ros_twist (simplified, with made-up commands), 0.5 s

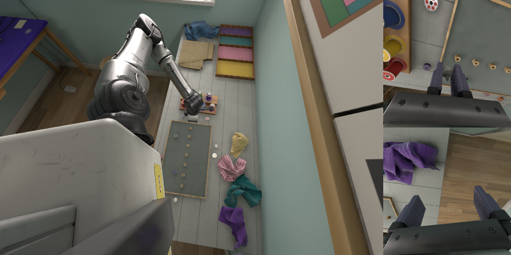R 293 -322 149, 0 0 -100, 0 -100 0, 94. L 246 381 107, 0 0 -100, -26 -97 0, 18. Head 79 69. Camera 171 55 815, 7 35 -93, 98 -20 0

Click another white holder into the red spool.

right_twist: {linear: {x: 0.000, y: 0.000, z: 0.000}, angular: {x: 0.00, y: 0.00, z: 0.00}}
right_gripper: {position: 0.094}
left_twist: {linear: {x: -0.044, y: 0.215, z: 0.012}, angular: {x: 0.00, y: 0.00, z: 0.00}}
left_gripper: {position: 0.011}
head: {pan: 0.00, tilt: 0.00}
